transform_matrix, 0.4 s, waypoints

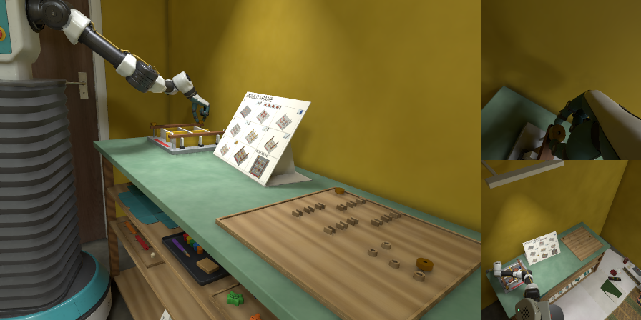R 387 -691 874, 0 0 -100, 36 -93 0, 9, tips 14 29 124, 21 63 125, 6 43 71, -10 40 63, -21 39 57. Base. Camera -1259 -631 1126, 95 -16 -27, -16 -99 5
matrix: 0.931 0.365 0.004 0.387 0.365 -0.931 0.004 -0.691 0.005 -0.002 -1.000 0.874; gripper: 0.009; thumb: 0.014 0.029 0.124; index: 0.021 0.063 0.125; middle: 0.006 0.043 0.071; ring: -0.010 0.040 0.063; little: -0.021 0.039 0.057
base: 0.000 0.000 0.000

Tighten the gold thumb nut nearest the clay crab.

matrix: 0.961 0.277 0.003 0.386 0.277 -0.961 0.004 -0.692 0.004 -0.003 -1.000 0.874; gripper: 0.000; thumb: 0.020 0.063 0.109; index: 0.022 0.030 0.109; middle: 0.006 0.043 0.066; ring: -0.010 0.040 0.058; little: -0.020 0.040 0.054
base: 0.000 0.000 0.001
